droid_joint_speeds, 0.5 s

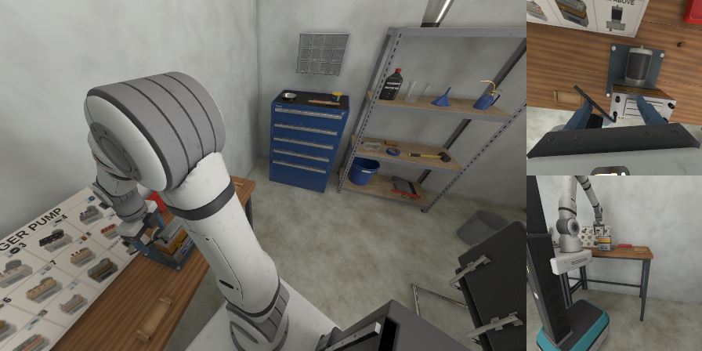R joints -10 9 123 0 48 -22, 454 72 969, -1 0 -100, 53 -85 0, 80. Torso joints 455. Base. Head -51 40. Camera -22 85 1496, 48 -59 -64, -77 -63 0

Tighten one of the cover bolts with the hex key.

[0.38, 0.13, -0.17, 0.00, 0.05, -0.59, 0.27, 0.000, 0.000, 0.000, 0.000, 0.00, 0.00]
